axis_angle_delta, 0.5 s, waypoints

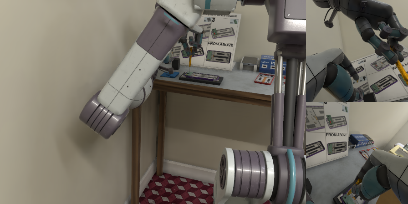R 633 250 935, 9 -6 -99, 29 -95 9, 0, tips 22 49 153, 25 66 154, 9 56 79. L 707 349 905, 88 -31 -36, -41 -10 -91, 12, tips 22 -35 154, 23 -82 155, 9 -54 92. Base. Camera -817 214 1254, 92 13 -37, 15 -99 3

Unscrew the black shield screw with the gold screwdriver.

right position: 0.0 0.0 -0.4; rotation: 0.00 0.00 1.00 18.3; thumb: 0.3 1.5 -0.5; index: 0.2 -1.6 -0.6; middle: 0.0 0.0 0.1
left position: 0.1 0.0 -0.1; gripper: 1.3; thumb: 0.0 0.0 0.0; index: 0.0 0.0 0.0; middle: 0.0 0.0 0.0
base: 0.0 0.0 0.0
